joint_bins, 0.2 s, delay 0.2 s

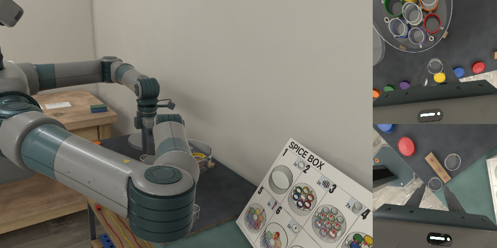R joints 86 74 -89 138 -93 89 23, 401 -353 70, 0 0 -100, 67 -75 0, 61. L joints 89 14 -90 109 -91 90 -93, 502 -26 81, 0 0 -100, -15 -99 0, 46. Torso joints 683. Base. Camera 5 -1057 646, 50 79 -35, 85 -53 2

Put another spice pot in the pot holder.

128 128 128 128 128 128 128 122 128 126 128 101 127 130 102 72 128 128 128 128
